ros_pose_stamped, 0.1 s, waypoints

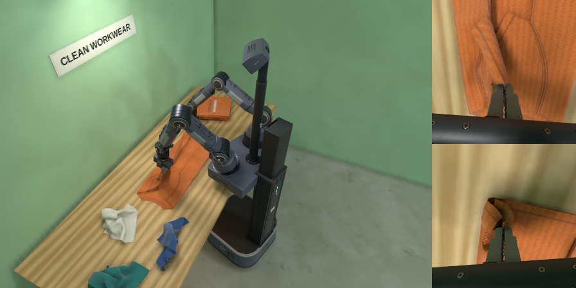R 560 -34 854, 11 7 -99, -83 -54 -13, 2. L 340 398 920, 14 3 -99, -97 -22 -14, 2. Base. Camera -661 1025 2184, 50 -54 -68, -74 -67 -1
right_pose: {position: {x: 0.5595, y: -0.0342, z: 0.8543}, orientation: {x: -0.878, y: 0.474, z: -0.033, w: 0.059}}
right_gripper: {position: 0.0019}
left_pose: {position: {x: 0.3399, y: 0.3984, z: 0.9203}, orientation: {x: -0.780, y: 0.622, z: -0.044, w: 0.054}}
left_gripper: {position: 0.0021}
base: {forward: 0.0000, left: 0.0000, turn_left: 0.000}

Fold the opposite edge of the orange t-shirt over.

right_pose: {position: {x: 0.5694, y: 0.0016, z: 0.8549}, orientation: {x: -0.887, y: 0.456, z: -0.033, w: 0.061}}
right_gripper: {position: 0.0000}
left_pose: {position: {x: 0.3325, y: 0.4253, z: 0.9211}, orientation: {x: -0.790, y: 0.609, z: -0.043, w: 0.056}}
left_gripper: {position: 0.0000}
base: {forward: -0.0088, left: -0.0145, turn_left: -0.036}
